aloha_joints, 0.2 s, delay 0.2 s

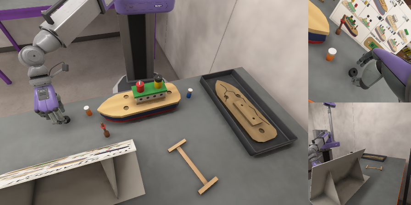R joints 37 78 209 32 -54 -58, 697 -374 42, 0 0 -100, 99 14 0, 41, tips 14 19 122, 23 75 123, 6 75 122, -8 31 78, -18 32 70. Torso joints 709. Base. Camera 1102 -80 574, -61 11 -79, 17 99 1
[0.644, 1.357, 0.209, 0.554, -0.949, -1.019, 0.44, 0.014, 0.019, 0.122, 0.023, 0.075, 0.123, 0.006, 0.075, 0.122, -0.008, 0.031, 0.078, -0.018, 0.032, 0.070, 0.709, 0.000, 0.000, 0.000]

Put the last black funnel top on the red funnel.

[0.644, 1.351, 0.209, 0.555, -0.941, -1.019, 0.44, 0.014, 0.019, 0.122, 0.023, 0.075, 0.123, 0.006, 0.075, 0.122, -0.008, 0.031, 0.078, -0.018, 0.033, 0.070, 0.709, 0.000, 0.000, 0.000]
